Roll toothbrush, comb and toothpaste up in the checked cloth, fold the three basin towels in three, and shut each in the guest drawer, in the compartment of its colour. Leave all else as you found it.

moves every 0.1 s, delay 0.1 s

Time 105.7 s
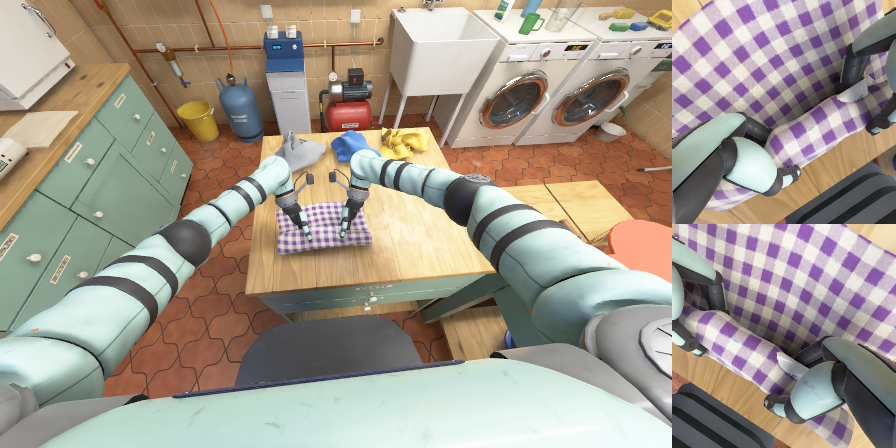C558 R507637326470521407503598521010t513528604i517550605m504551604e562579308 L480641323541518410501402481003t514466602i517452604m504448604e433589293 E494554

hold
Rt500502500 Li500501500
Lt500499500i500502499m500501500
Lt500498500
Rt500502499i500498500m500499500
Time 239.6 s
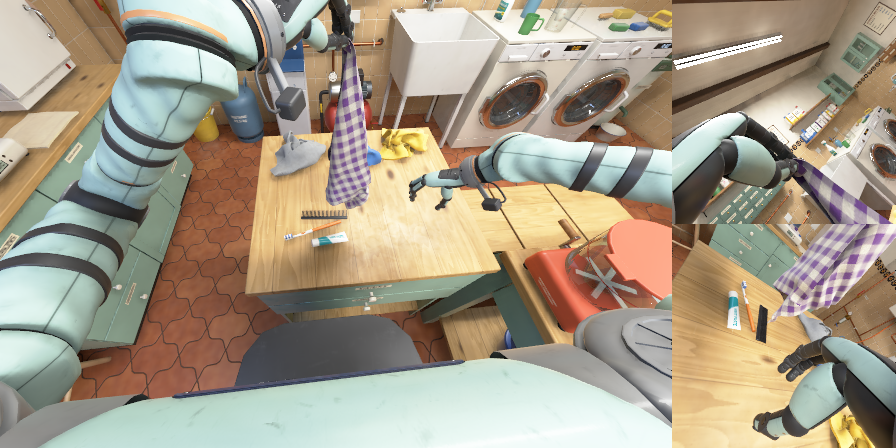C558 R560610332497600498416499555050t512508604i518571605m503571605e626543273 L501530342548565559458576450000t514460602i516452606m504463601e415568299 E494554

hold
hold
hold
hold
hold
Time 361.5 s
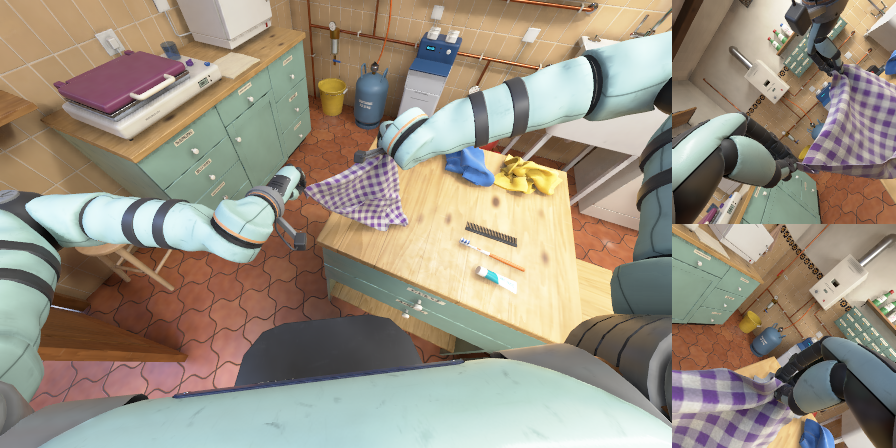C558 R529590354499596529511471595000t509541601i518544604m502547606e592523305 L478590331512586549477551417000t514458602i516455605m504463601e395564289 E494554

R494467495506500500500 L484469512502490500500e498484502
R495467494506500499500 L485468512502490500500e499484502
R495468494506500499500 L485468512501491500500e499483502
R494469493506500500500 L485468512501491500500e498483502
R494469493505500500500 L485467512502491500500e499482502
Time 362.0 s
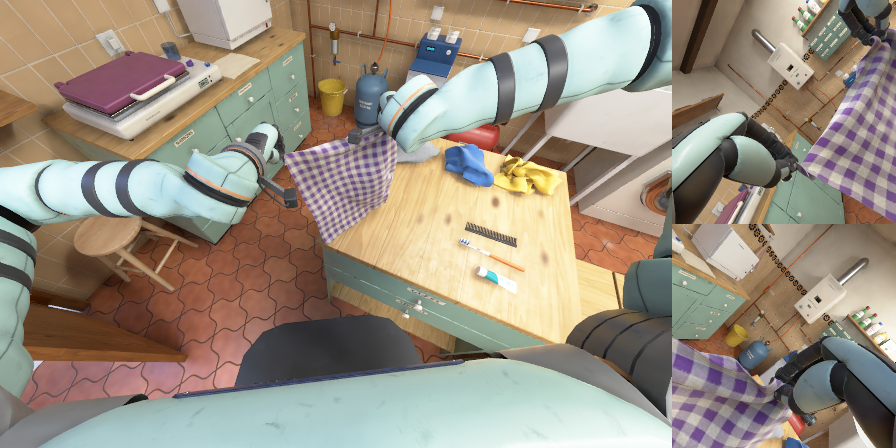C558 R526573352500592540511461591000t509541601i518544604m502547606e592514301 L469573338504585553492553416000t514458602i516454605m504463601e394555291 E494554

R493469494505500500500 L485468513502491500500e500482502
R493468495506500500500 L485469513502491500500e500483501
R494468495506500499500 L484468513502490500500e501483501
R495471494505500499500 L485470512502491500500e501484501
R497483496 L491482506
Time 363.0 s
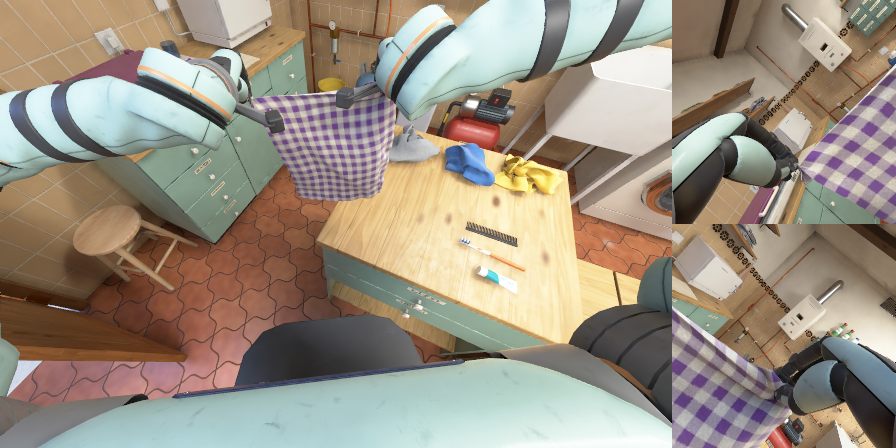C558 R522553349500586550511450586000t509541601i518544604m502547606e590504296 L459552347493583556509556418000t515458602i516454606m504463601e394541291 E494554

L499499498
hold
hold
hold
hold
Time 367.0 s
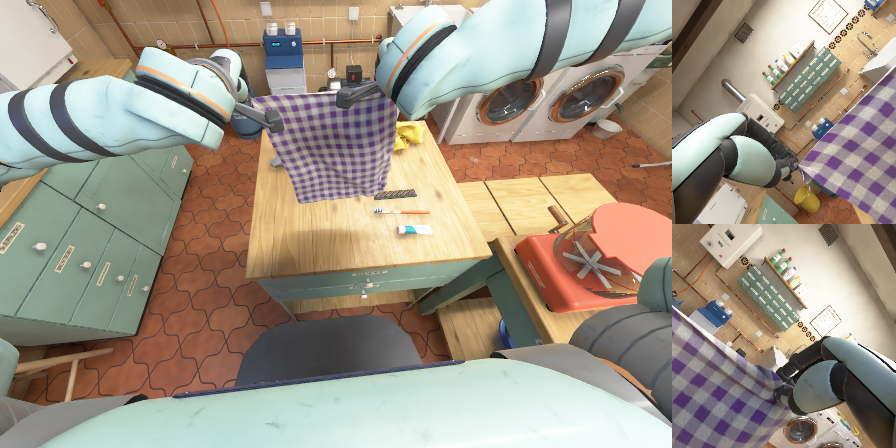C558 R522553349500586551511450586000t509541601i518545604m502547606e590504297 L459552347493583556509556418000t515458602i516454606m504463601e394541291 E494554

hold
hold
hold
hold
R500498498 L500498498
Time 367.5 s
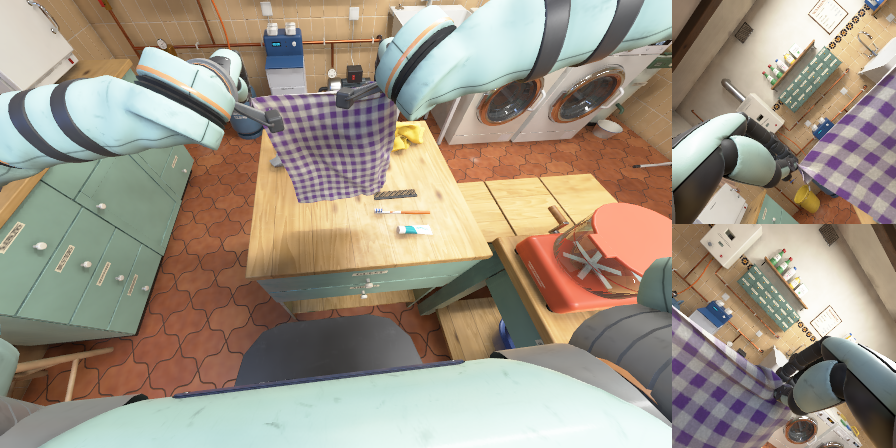C558 R522553349500586550511450586000t509541601i518545604m502547606e590504296 L459552347493583555509556418000t515458602i516454606m504463601e394541291 E494554

hold
hold
hold
hold
hold
hold
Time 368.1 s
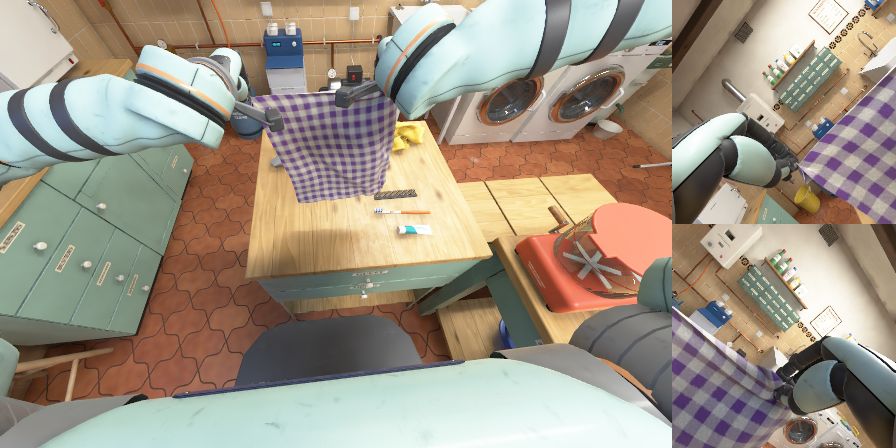C558 R521553349500586550510450586000t509541601i518545604m502547606e589503297 L459552347493583556509556418000t515458602i516454606m504463601e394541291 E494554

R499503513500499500500 L497503513
R497507527501497500500 L495506527499500500500
R496508533501497500500 L494508533
R496508533501497500500 L494508533499501500500
R497508533501497500500 L494507532
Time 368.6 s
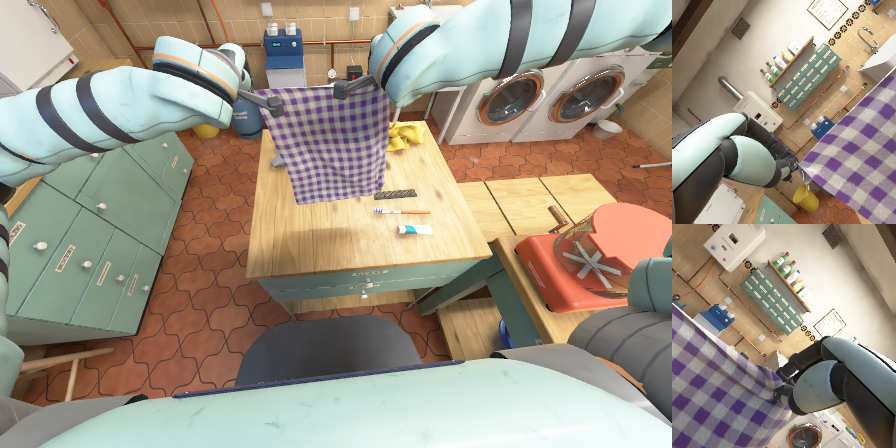C558 R520556361498586551508449586000t509541601i518545604m502547606e588508300 L458555359493584554509554417000t515458602i516454606m504463601e395544292 E494554

R497508532501496500500e493513510 L493506530500501500500
R496507532502496500500e491512510 L493505529500501500500
R495506531502497500500e489513510 L493505530500501500500
R496507532501497500500e489514510 L492506532499501500500e508501506
R497507533501496500500e489515510 L493507533e511500507
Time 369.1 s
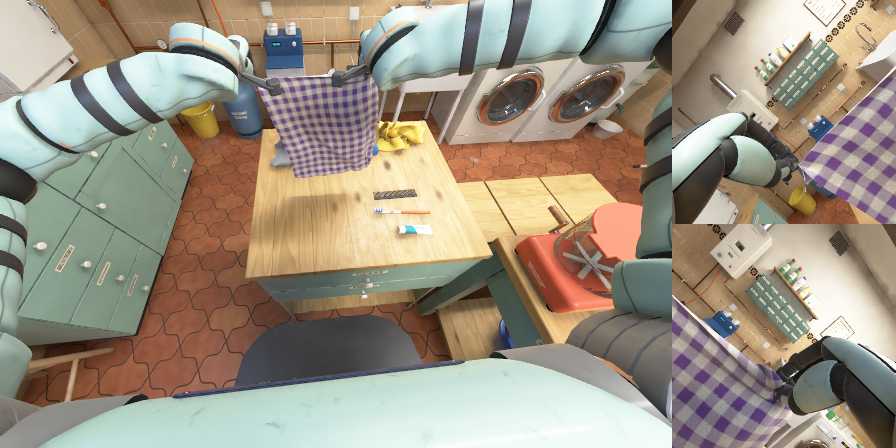C558 R517560379496585552502448586000t509541601i518545604m502547606e584514305 L455558377494585552508553415000t515458602i516454606m504463601e398545294 E494554

R497506533502496500500e487514510 L494506532
R497508528e486515510 L494508527500501501500
R500509510501498500500e495510505 L496509508499501501500
R503510490500499500500 L499510488499500500500
R504512480499500500500 L501512480
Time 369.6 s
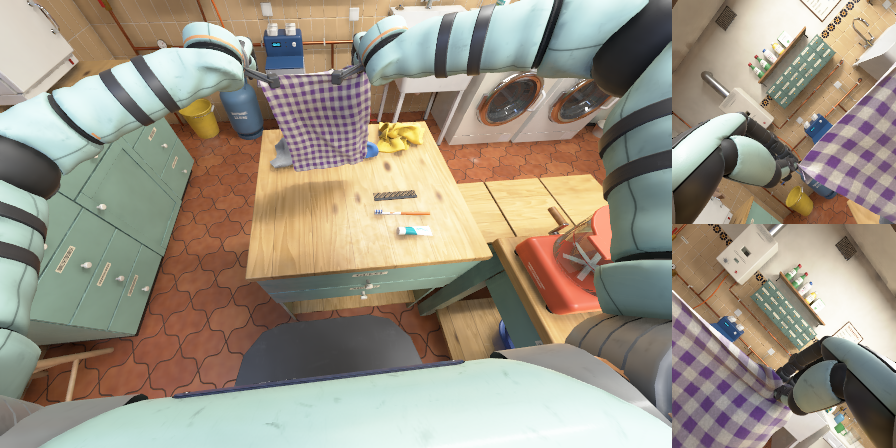C558 R515566391493585552498448585000t509541601i518545604m502547606e578520309 L453564388495586550507551414000t515458602i516454606m504463601e403546296 E494554

R504511479499500500500 L502511480499500500500
R503512480498500500500 L502513481
R503513482 L501514482498500500500
R504515481498500500500 L501515482498500500500
R504515480498500499500 L502515480498500500500
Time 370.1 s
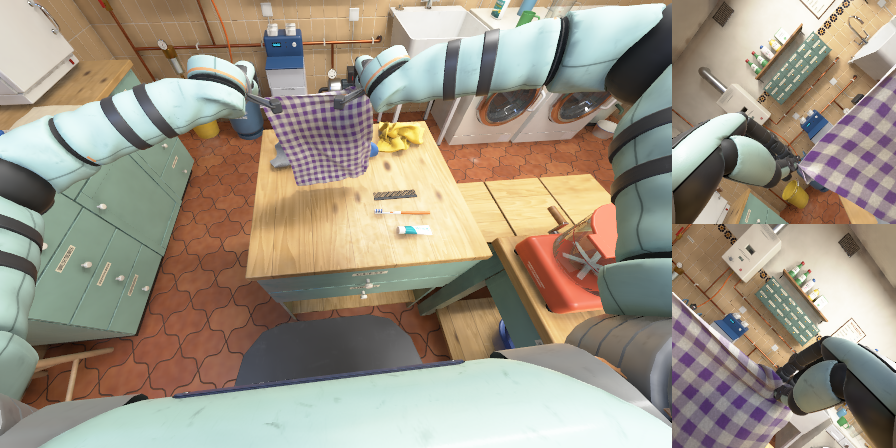C558 R516572381493586550498449586000t509541601i518545604m502547606e583522309 L453571379495587549508549413000t515458602i516454606m504463601e398551294 E494554

R504514479497500499500e503501499 L502513478497500501500
R503512479 L502512478497500501500
R501512480497500500500 L501513478497500500500e494504495
R501514481497500499500 L500514478
R502518480497499499500 L501516479497502500500
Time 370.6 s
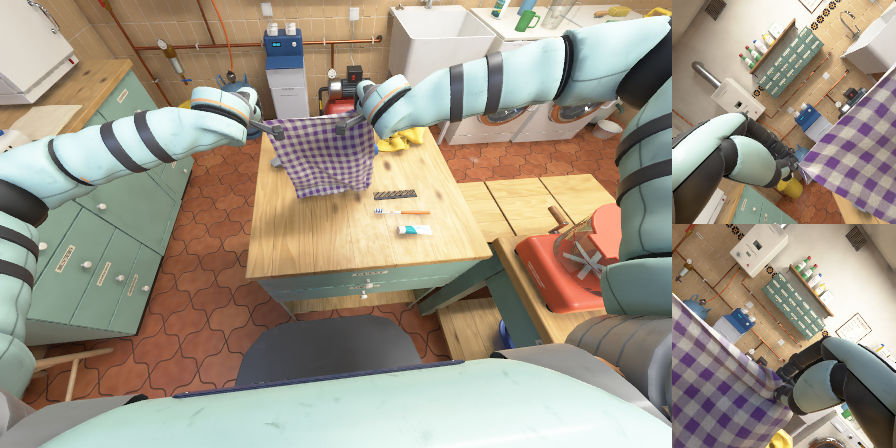C558 R517579370493588546498453588000t509541601i518545604m502547606e586523308 L454578367495589545508545411000t515458602i516454606m504463601e395554291 E494554

R503521478497498500500 L502519479496504500500
R505523477497497500500 L502520478497505500500
R505523477497497499500 L502521478497505501500
R504523477497498499500e503509501 L502522478497504501500
R503523478496498499500 L502522478497504500500e493508492
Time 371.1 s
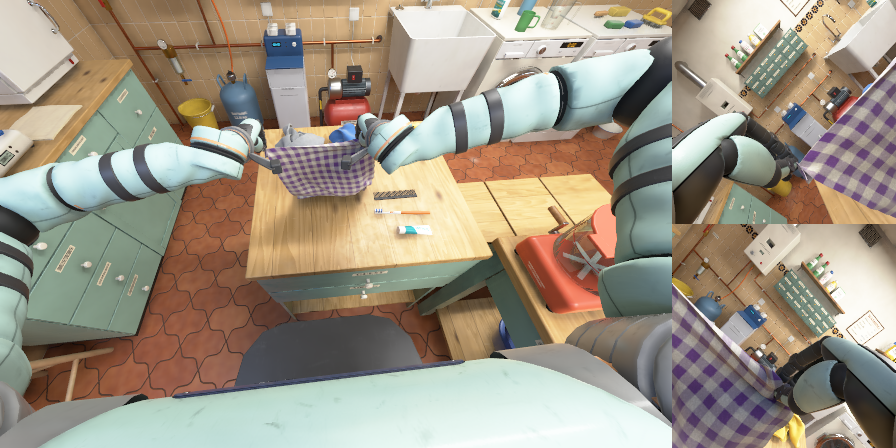C558 R518591358492590542494458590000t509541601i518545604m502547606e589528308 L455589356498592540501540408000t515458602i516454606m504463601e390559287 E494554

R503523477496497499500 L502523478497505500500e493507491
R504522476497497500500 L503523477497505500500
R505521477497497500500 L503523476496504500500
R504518479496498499500 L503521477496504500500
R503518479496498499500 L502520479497504501500
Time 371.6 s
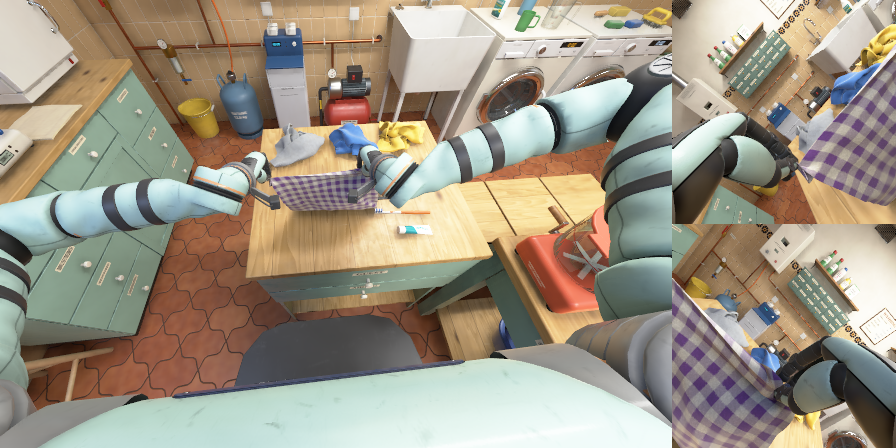C558 R520603346491593536489463592000t509541601i518545604m502547606e591534308 L457601345501594535494535406000t515458602i516454606m504463601e387564282 E494554

R502519479497498499500 L501519479497503501500
R502518479497498499500e500511501 L502519479496503500500
R503518479496498499500e500509501 L502520479496504500500
R503519480496498499500e501511501 L502519480497504501500
R504520480496498499500e501514500 L502519480497503501500
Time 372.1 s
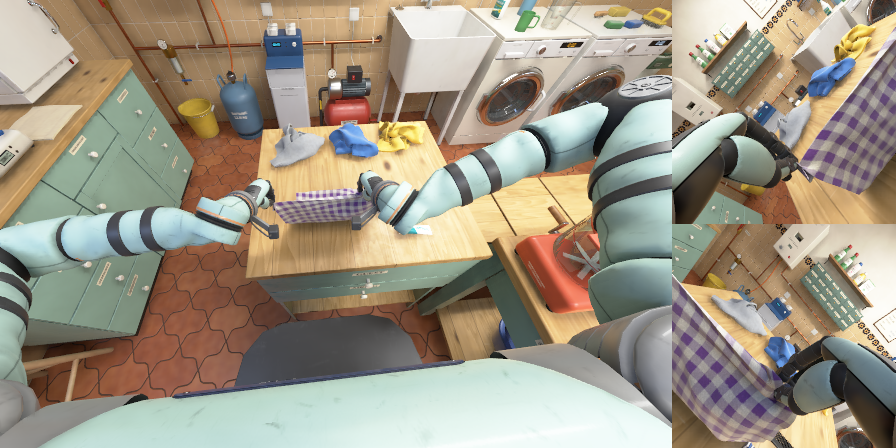C558 R520613335491595530485469594000t509541601i518545604m502547606e592540308 L458612335502596529488529405000t515458602i516454606m504463601e385569278 E494554

R505518481497498500500e502512499 L503517481497503500500
R505518480497498500500 L503517480496504500500
R504518479497498499500 L503517478497504501500
R503517478498498499500 L503517477498503501500e498507493
R503517478498498499500 L502517476498503500500e498507492
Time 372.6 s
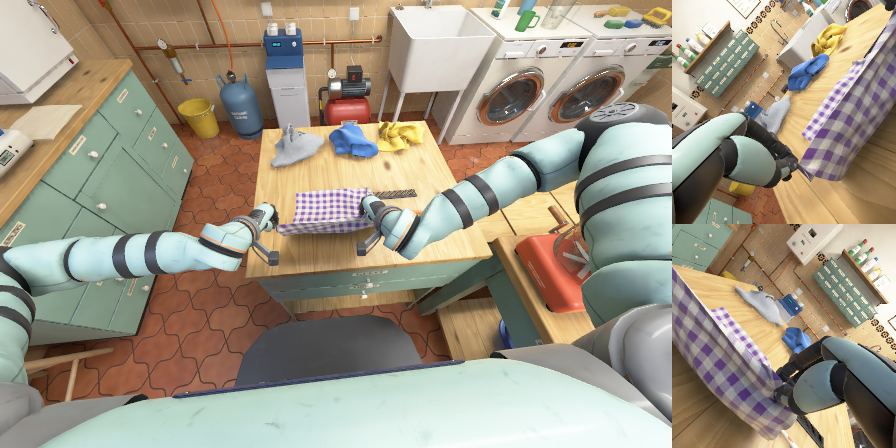C558 R522623325491596525481474595000t509541601i518545604m502547606e592547308 L459622324503597524482524405000t515458602i516454606m504463601e384574274 E494554

R504517478498498499500 L501517476498503500500
R504518477498498500500 L501518476498503500500
R503518476498498500500e499518498 L502518477498503501500
R502518477498499499500 L502518477498503501500
R501517478498499499500 L502517478498503500500
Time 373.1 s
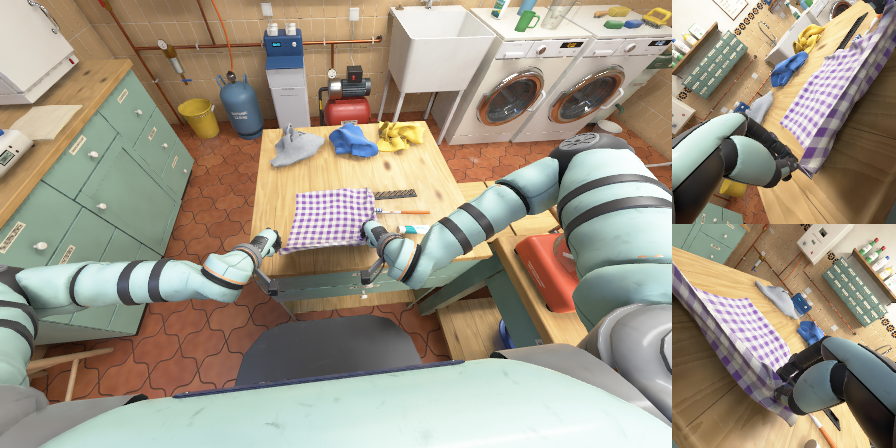C558 R523633313491597521478477595000t509541601i518545604m502547606e592557307 L460632313503598521477521405000t515458602i516454606m504463601e383579269 E494554

R502515481498498500500 L502514480499503500500
R502513484 L503511481
R502511485500499500500 L503509482500502500500e500506494
R502509485500499500500 L502509482499502500500
R502509485 L502509483499502500500
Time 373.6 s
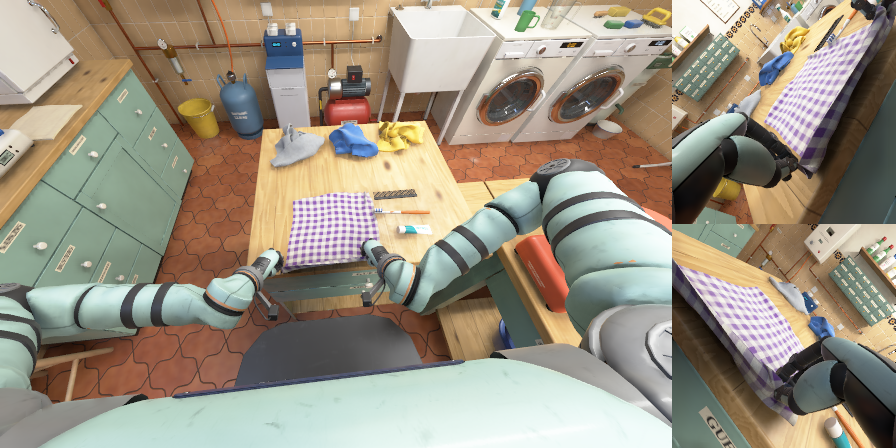C558 R523640305491598520476478595000t509541601i518545604m502547606e592567305 L461639304504598519473520406000t515458602i516454606m504463601e382584264 E494554

R503509486500499500500e507516490 L502508483500502500500
R502505491e507512492 L501505488
L501501494
R501501498
hold
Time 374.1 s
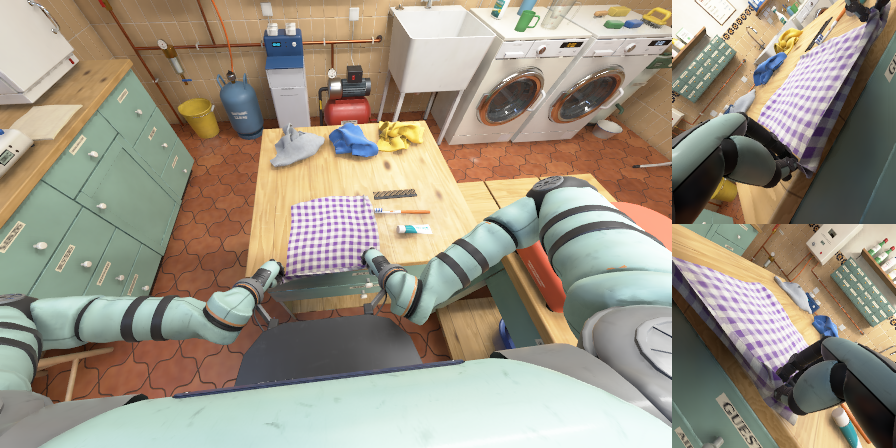C558 R524643301491598520475478594000t509541601i518545604m502547606e593573302 L461642299504598519472519406000t515458602i516454606m504463601e382587261 E494554

hold
R501499498 B499500500
B490500499
B476500499
B466500499
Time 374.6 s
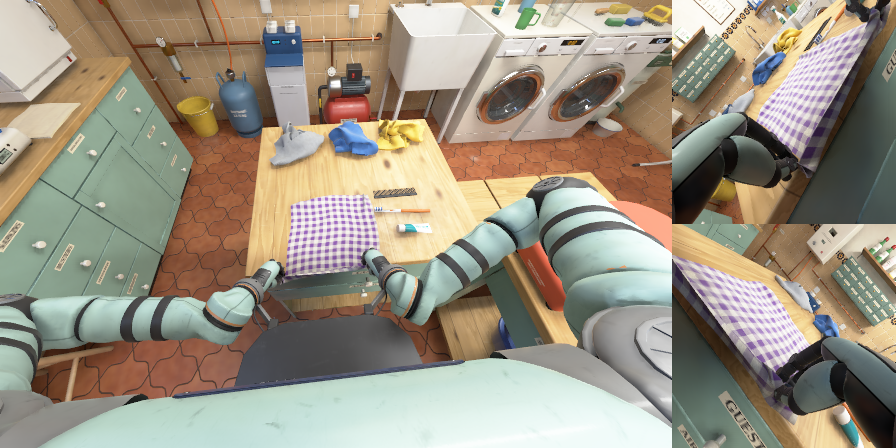C559 R524643299491598519475479595000t509541601i518545604m502547606e593573301 L461643297504598518472519406000t515458602i516454606m504463601e382587259 E494554

B465500498
B475500499
hold
hold
hold
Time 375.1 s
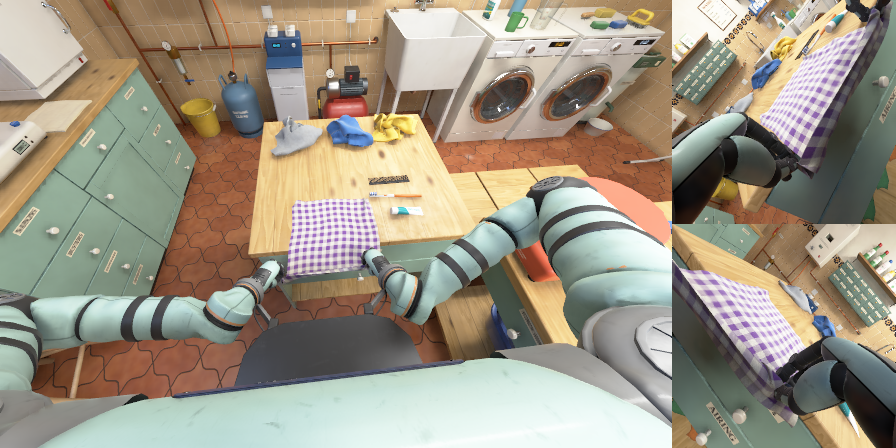C558 R524642303491597521475477594000t509541601i518545604m502547606e593573306 L461642301504598520472520406000t515458602i516454606m504463601e382587265 E494554

hold
hold
hold
hold
hold
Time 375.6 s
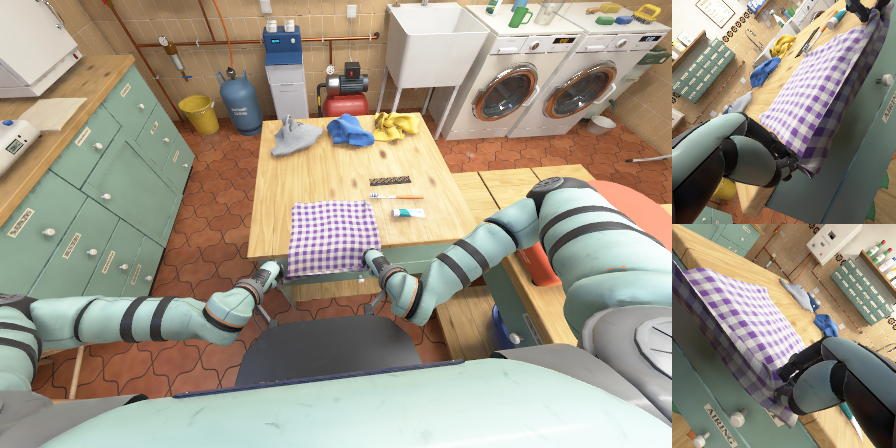C558 R524643301491597520475478594000t509541601i518545604m502547606e593573303 L461642299504598519472520406000t515458602i516454606m504463601e382587261 E494554

hold
R500499501 L500499501500500500500
hold
hold
hold
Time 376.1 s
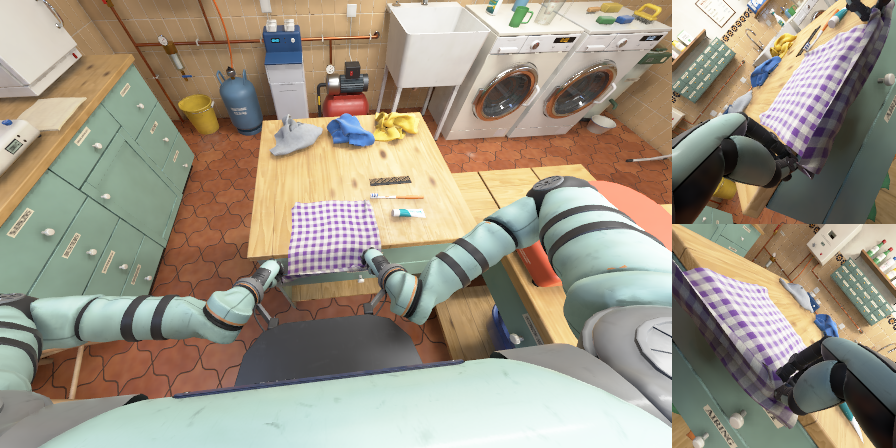C558 R524643301491598520475478594000t509541601i518545604m502547606e593573302 L461642299504598519472519406000t515458602i516454606m504463601e382587260 E494554

hold
hold
R500492505495501499500 L500491505495499501500
R499483510490502497500 L499482511490497502500
R499480511489502496500 L499479513489497503500
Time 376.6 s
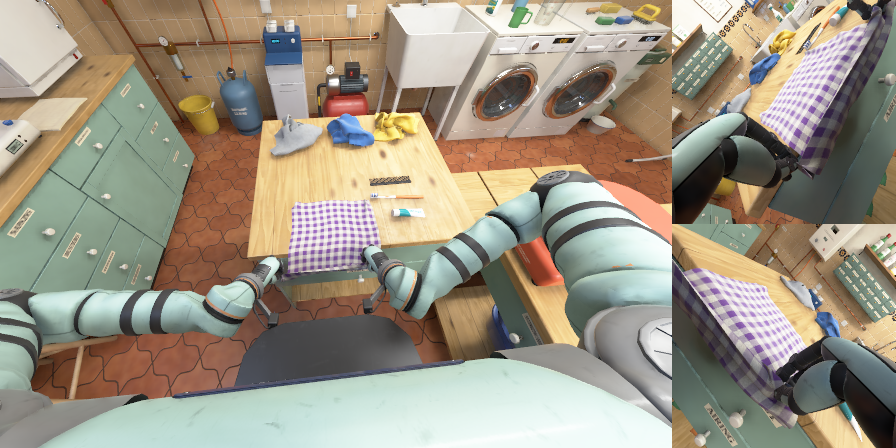C558 R523640303492599515476483596000t509541601i518545604m502547606e593571303 L461640301503599514473514405000t515458602i516454606m504463601e382586262 E494554

R500480510489502496500e497466510 L500479513489497503500
R500479510488502497500e497463509 L499479513489497503500
R499478509489502497500e498464507 L498478512489497503500e503475524
R499473507490503497500 L498473508490497502500e502472521
R499468505491504498500 L498467504491496501500e501471518
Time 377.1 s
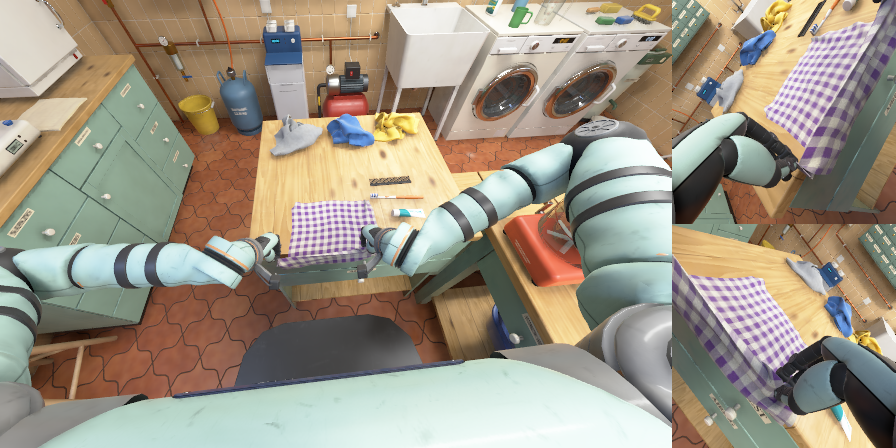C558 R523628308498600495480505598000t509541601i518545604m502547606e592553308 L460629307497600493479493403000t515458601i516454606m504463601e385576274 E494554

R499465503491504498500 L499465502491496501500
R501464501491504498500 L501466502491496502500
R501464501491504498500 L501466504491495502500
R500466502491504498500 L501466505491495501500
R501466503491505498500 L500465503491496501500
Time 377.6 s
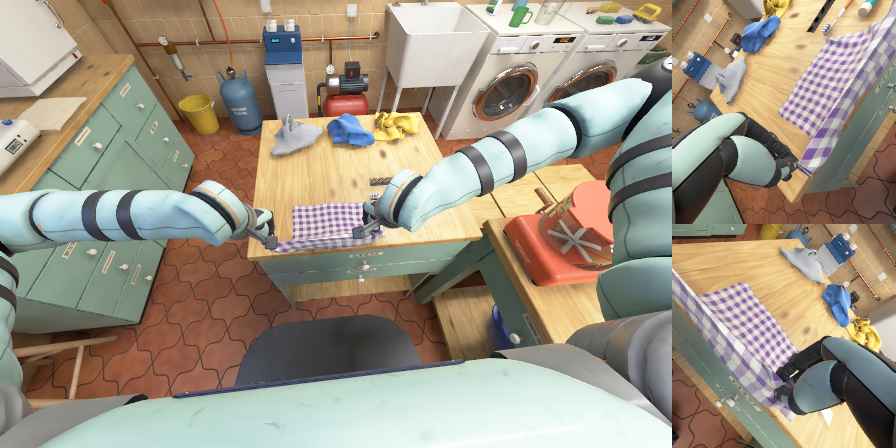C558 R522609309500598478488521597000t509541601i518545604m502547606e592533307 L460610309496597477488476404000t515458601i516454606m504463601e386559283 E494554

R501465504492505498500 L499465502492496502500
R500465502495503499500 L498466500495496501500
R500466500498502499500 L499467498
R501467499499502499500 L499466499500498500500
R501466500499503500500 L499466500500497501500
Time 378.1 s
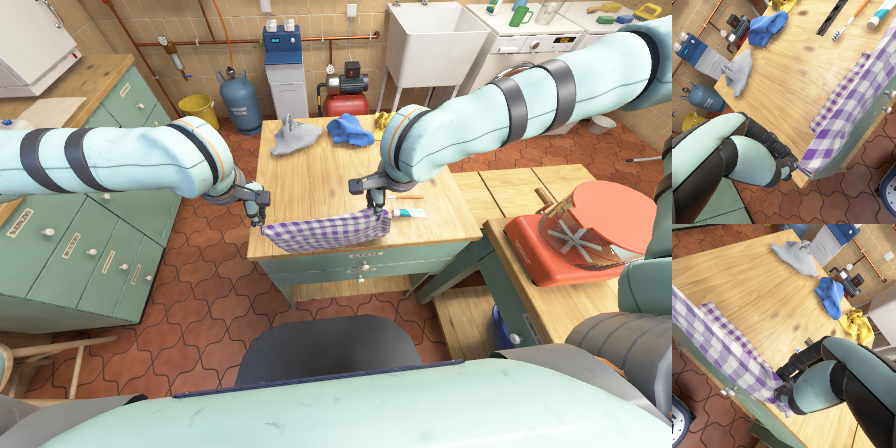C558 R522590310500595469495530595000t509541601i518545604m502547606e593518302 L460592309497595468494467406000t515458601i516454606m504463601e388542286 E494554

R501466501500503500500 L499467501
R502467502500502500500 L499467502500498500500
R502468502500502500500 L499468501500497500500
R502469501500502500500 L500468500e502482497
R501468500500502499500 L500468500500498500500e503483497
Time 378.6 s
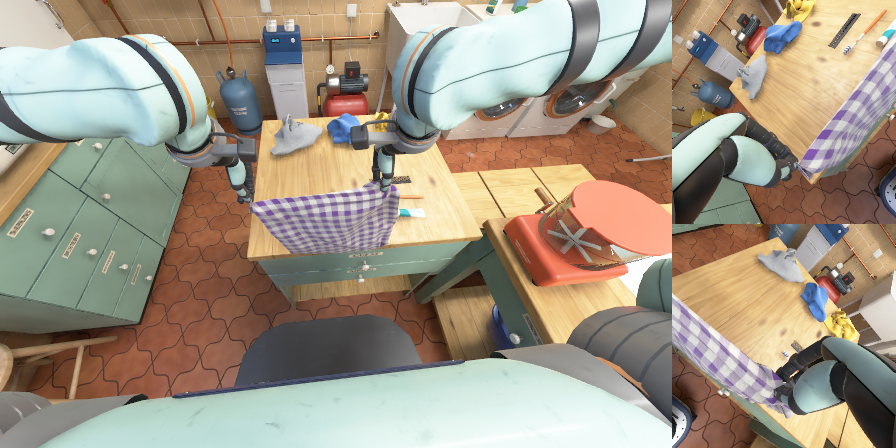C558 R522572312498595470499530595000t509541601i518545604m502547606e595508296 L459574310498595468498468405000t515458601i516454606m504463601e389528285 E494554

R501472500499502499500 L499472500500498500500e502484496
R501492500 L499492500
R501514499 L499514499
R501523499 L500524500
R501524499 L501526500
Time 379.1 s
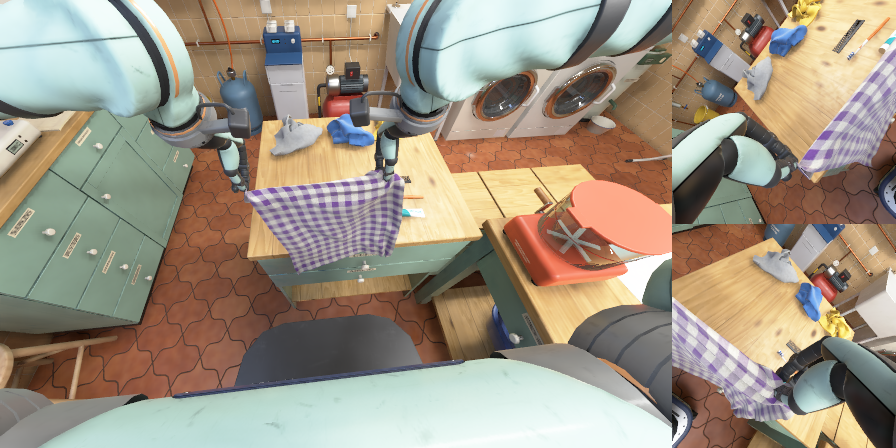C558 R522569312498595469501531595000t509541601i518545604m502547606e595504294 L459570310499595468500467405000t515458601i516454606m504463601e389524284 E494554

R501524499 L500525499
R501523498 L499523499
R501514498 L499514498
R500504498
L500500499
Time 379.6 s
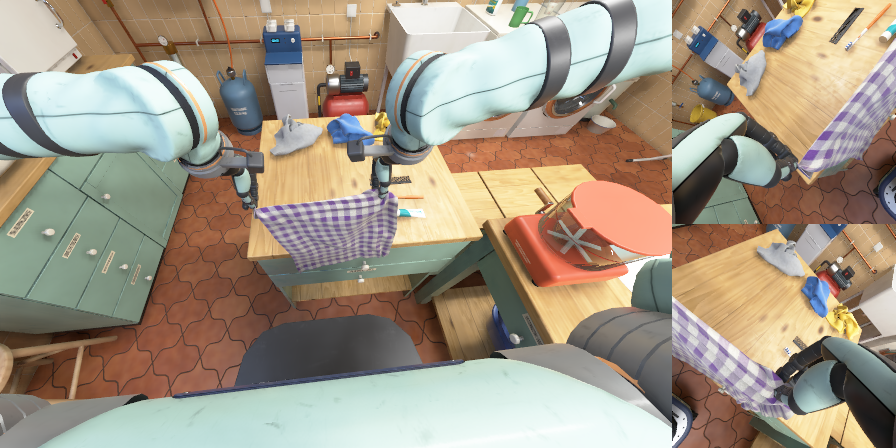C558 R522579312498595469501531595000t509541601i518545604m502547606e594510298 L460581310499594467500467406000t515458601i516454606m504463601e389531286 E494554

hold
hold
hold
hold
hold
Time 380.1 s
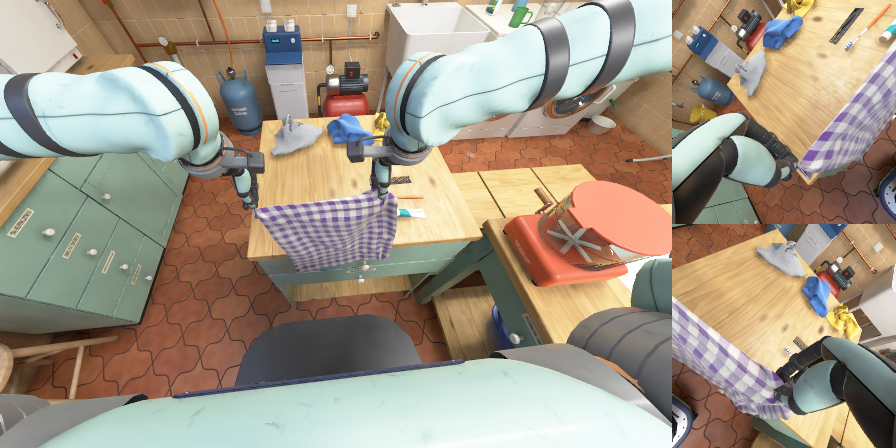C558 R522579311498595469501531595000t509541601i518545604m502547606e593510298 L460581310499595467500467405000t515458601i516454606m504463601e389531286 E494554

hold
hold
hold
hold
hold
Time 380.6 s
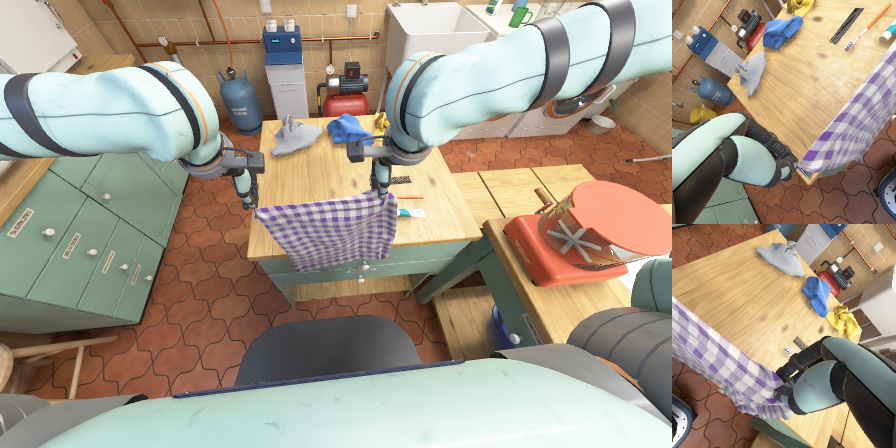C558 R522579311498595469501531595000t509541601i518545604m502547606e593510298 L460581310499595467500467405000t515458601i516454606m504463601e389531286 E494554

hold
hold
hold
hold
R499503510502500500500 L497504510501499501500
R497507520503500501500 L495508521503499501500
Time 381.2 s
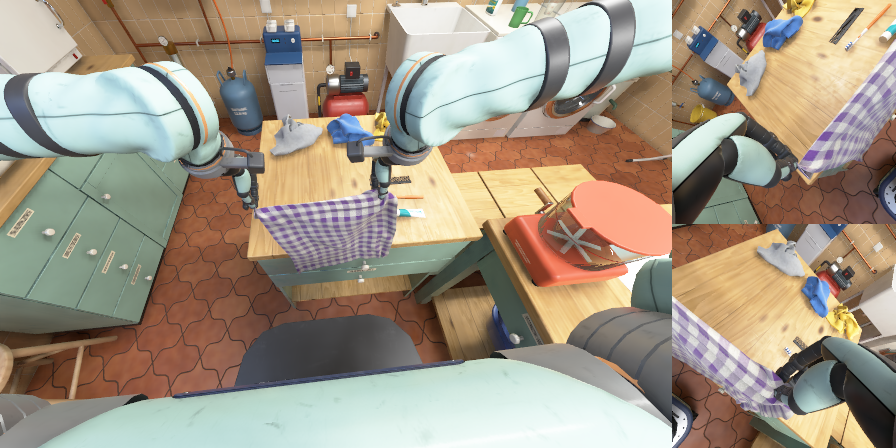C558 R522579311498595469501531595000t509541601i518545604m502547606e593510298 L460581310499595467500467405000t515458601i516454606m504463601e389531286 E494554

R496509523503500501500 L495509524504500500500e500518503
R497509523504500500500 L496508524504500500500
R498509522504500500500 L496508523504500500500
R498509521504501500500 L496508522504500500500
R498509520504500500500 L496509523504500500500
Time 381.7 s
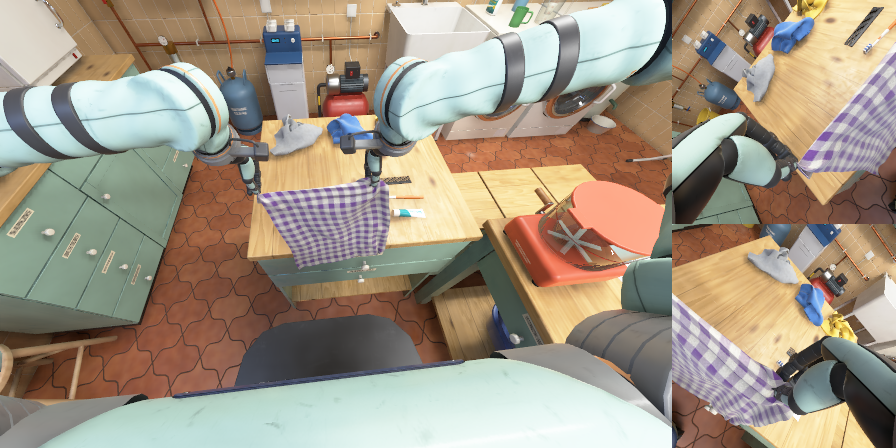C558 R520584324498597474501526597000t509541601i518545604m502547606e591515302 L458585323499596472501472404000t515458602i516454606m504463601e390538287 E494554

R499509519504500501500 L495510523505500500500
R497512520504501501500 L495512522505500501500
R496514520504501500500 L495514522504499501500
R496515521504501500500 L496516521504498500500
R497515523504501500500 L496515521505499500500
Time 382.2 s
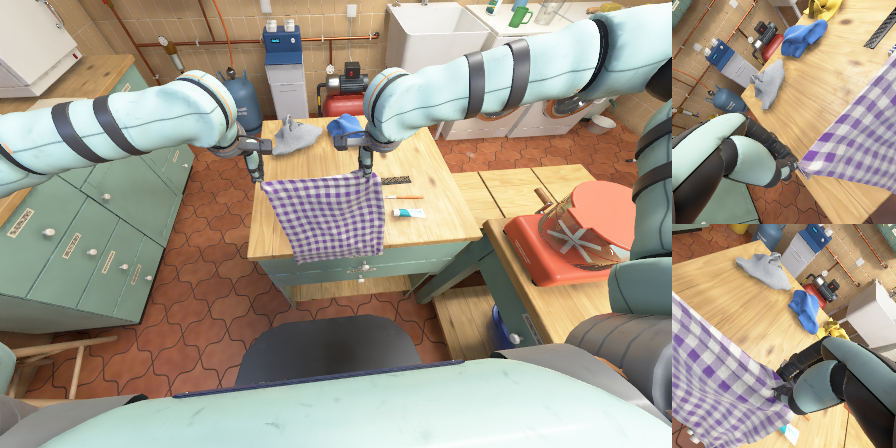C558 R518591336497598481502519598000t509541601i518545604m502547606e588521306 L456591336499598478501478402000t515458602i516454606m504463601e391545289 E494554

R497515524504501500500 L496515523505499500500
R498515525505501500500 L496515524504499501500
R498516523505501501500 L497515523504499501500i500518492
R498516521504501501500 L497515522504499500500
R498516519503502500500 L497517519504499500500
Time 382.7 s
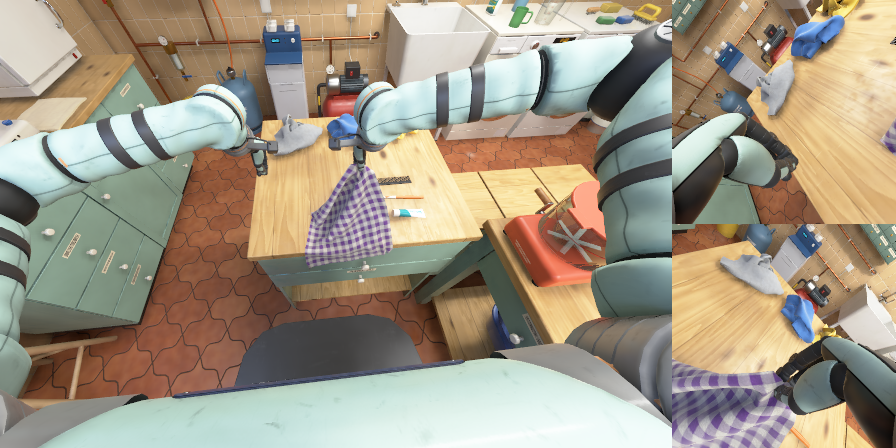C558 R516600349497599488504513599000t509541601i518545604m502547606e583529310 L454599350499599485503485401000t513457601i517454606m504463601e394553291 E494554

R497517517503502500500 L497518517504498500500
R497518517504502500500 L497520517504498500500
R498519517 L496520517503499501500
R498518517503501501500 L497520516503499501500
R497518516503502501500 L498520516504498500500
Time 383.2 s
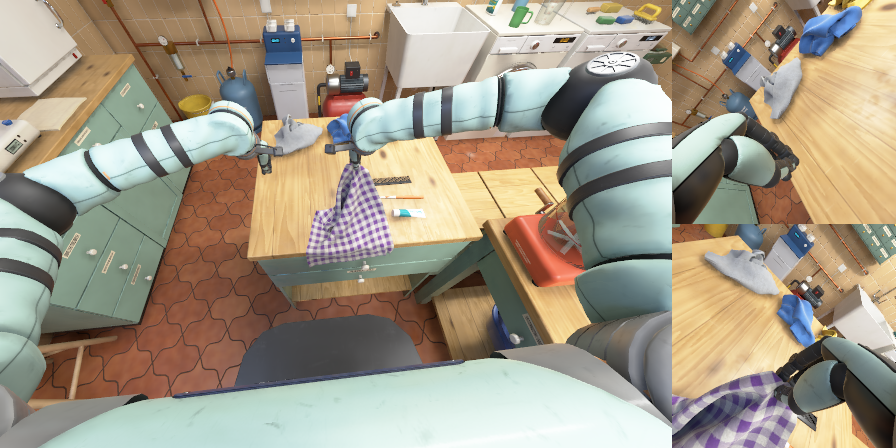C558 R515610360497600492507508599000t509541601i518545604m502547606e578537313 L452610360499599490506490401000t513457601i517455606m504463601e399560293 E494554

R497519516503502500500 L497519515504498500500
R497519515503501500500 L497519514
R498520513503501500500 L498519514503499501500
R498520511 L498519513
R499519511502500500500 L498520512502500500500
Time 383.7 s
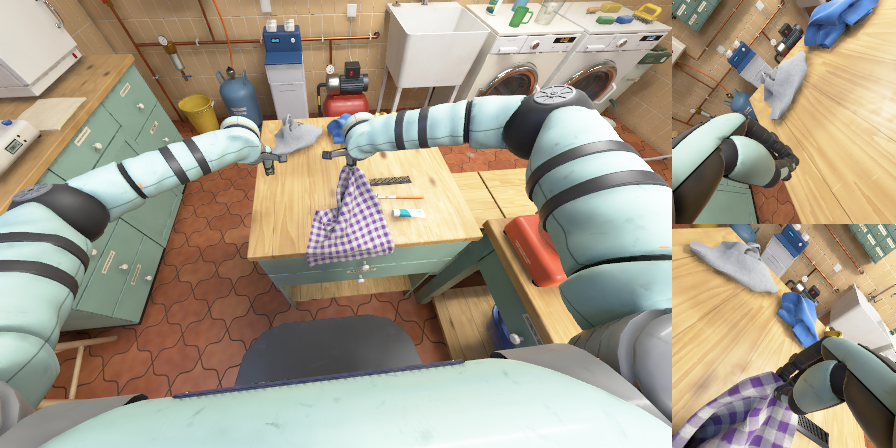C558 R513621369497600497510504599000t509541601i518545604m502547606e572547315 L451621370499600494509494401000t513457601i517455606m504463601e404567294 E494554

R499519511503500500500 L497520511502501500500
R498520511 L496519511503500501500
R498520511502500500500e483517500 L497518511503500501500
R498517509503500500500 L499517510503500500500
R498515507503500500500 L499516507503500500500
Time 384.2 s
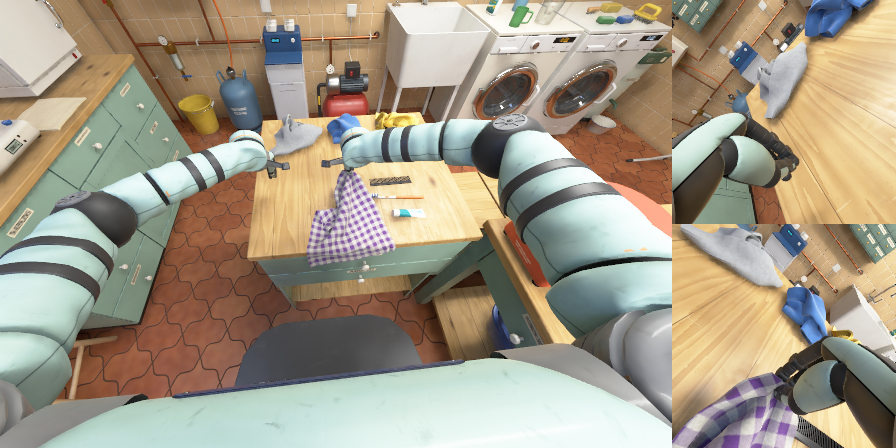C558 R512633377497600499510501599000t509541601i518545604m502547606e565556315 L449632377499600497509497400000t513457601i517455606m504463601e410572295 E494554

R498514506503500500500 L500515506
R498513504503500500500 L500513505503500500500
R499507502 L500507503
hold
hold
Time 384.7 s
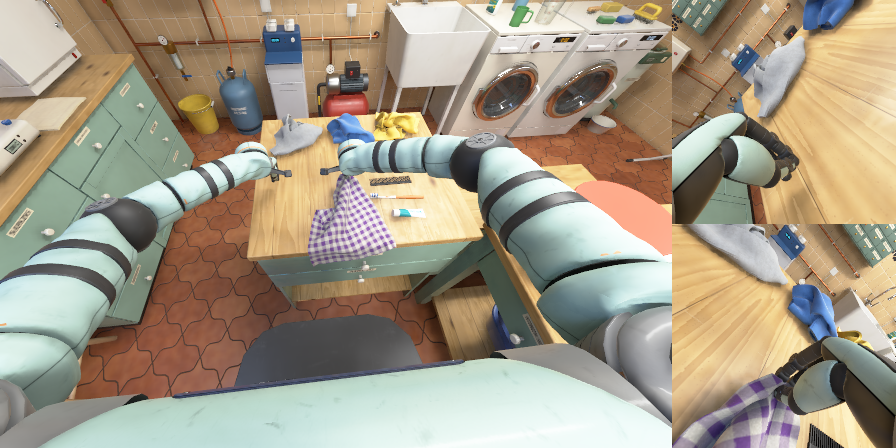C558 R511640380497600503510497599000t509541601i518545604m502547606e560562314 L449640381499600501509501400000t513457601i517455606m504463601e415577295 E494554

R501499498
hold
hold
hold
R501498498 L501498498
hold
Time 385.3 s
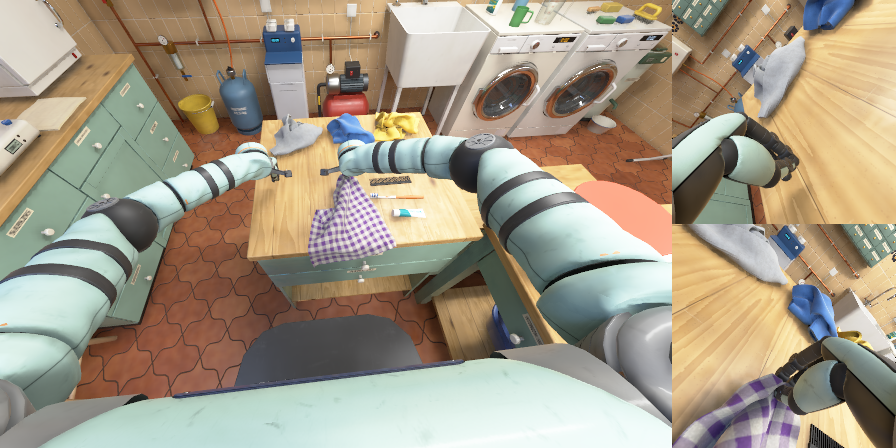C558 R511641380497600504510497599000t509541601i518545604m502547606e560563314 L449640381499600501509502400000t513457601i517455606m504463601e415577295 E494554

hold
L507494484501506500500
L513489469502511500500t502492496i499512494m500498501
L513487464502513500500t500506501i500501498m499490503
L513486464502513499500t500510503i501499500m499490504
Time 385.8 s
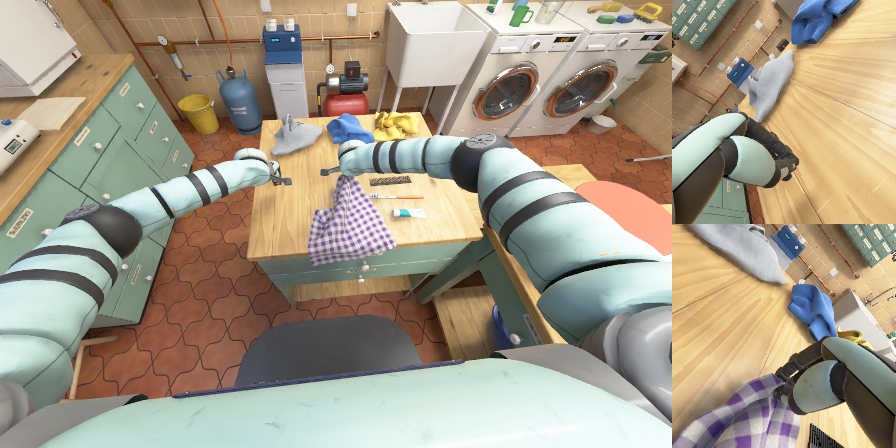C558 R511641380497600504510497599000t509541601i518545604m502547606e560563314 L453637373499600504498504400000t513457601i517454606m504462601e409577292 E494554

L514486465502513499500t499516503i501493500m499489503
R501499499 L516487464501514499500t499511503i500498500m500493502e481494490
L517488464501514499500t500511501i500493500m501491501e484493491
L517488463501513500500t500503501i500498500m501497501e486495490
L517488463502513500500t500507500i500493500m500493500e487496491
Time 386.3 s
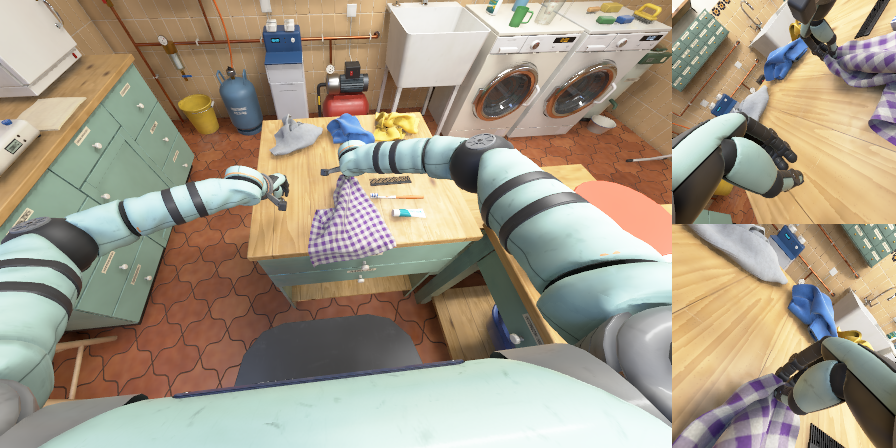C558 R511641380497600504510497599000t509541601i518545604m502547606e560563314 L461631354502600508473508404011t513472604i518449605m503449605e396575285 E494554

L516488463502514499500t500502500i500498500m500498500
R501498499 L515488464501514499500t500507500i500493500m500493500
L514489468501512499500t500511500i500490500m500489500
L509493480500508500500t500516500i500485500m500485500
L504497492500503500500
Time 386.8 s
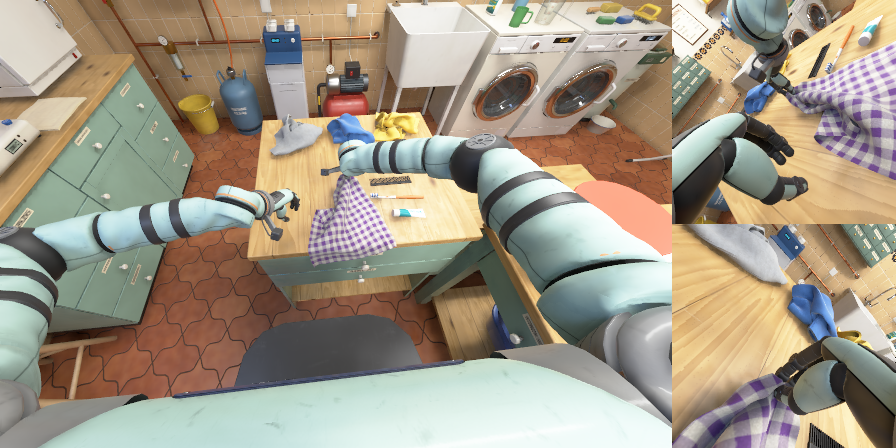C558 R512641380497600504510497599000t509541601i518545604m502547606e560563314 L469625337505599511452512413030t512482605i518439605m503439605e390574281 E494554

hold
hold
hold
L511504503498497501500t500497500i500503500m500503500
L522510506496493502500t500494500i500502500m500501500
